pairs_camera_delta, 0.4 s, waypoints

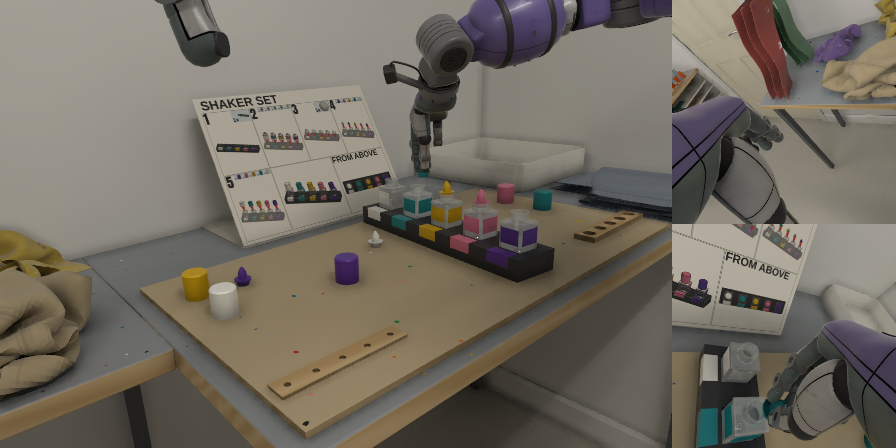R 156 -109 921, 5 95 30, 1 -30 95, 4, tips 14 37 124, 24 56 126, 6 56 125, -10 43 56. L -107 -67 189, 5 95 29, 99 -1 -12, 96, tips 15 12 123, 21 -106 124, 4 -106 125, -13 -107 122. Base. Camera 318, -5 -95 -30

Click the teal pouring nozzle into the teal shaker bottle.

R: position x=-7 y=+14 z=+8 rotation rx=+0.2 ry=-0.3 rz=+0.0 grip=-4 thumb thumb_x=+2 thumb_y=+12 thumb_z=-4 index index_x=-2 index_y=-8 index_z=-3 middle middle_x=+0 middle_y=-4 middle_z=-2 ring ring_x=+0 ring_y=-1 ring_z=+1 | L: position x=+0 y=+0 z=+0 | base forward=+0 left=+0 turn_left=+0.0
